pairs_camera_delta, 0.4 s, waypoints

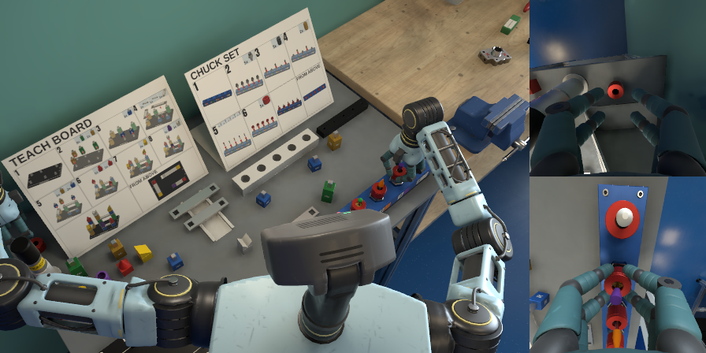R 349 -13 1267, -1 57 82, 68 61 -41, 10, tips 19 -12 131, 19 14 130, -19 14 130, -19 -14 130. L -584 125 1154, 0 58 82, -54 -69 48, 35, tips 18 26 131, 19 -26 131, -19 -26 131, -19 26 131. Base. Camera 1119, 0 -57 -82

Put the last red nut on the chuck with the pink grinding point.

R: position x=+0 y=+0 z=+0 rotation rx=-0.1 ry=+0.2 rz=-0.2 grip=-10 thumb thumb_x=-1 thumb_y=+6 thumb_z=-2 index index_x=+1 index_y=-12 index_z=-5 middle middle_x=+1 middle_y=-12 middle_z=-5 ring ring_x=+1 ring_y=+10 ring_z=-4 | L: position x=+10 y=+30 z=+45 rotation rx=+0.4 ry=+0.0 rz=-0.1 grip=+1 thumb thumb_x=+0 thumb_y=+0 thumb_z=+0 index index_x=+0 index_y=+0 index_z=+0 middle middle_x=+0 middle_y=+0 middle_z=+0 ring ring_x=+0 ring_y=+0 ring_z=+0 | base forward=+0 left=+0 turn_left=+0.0
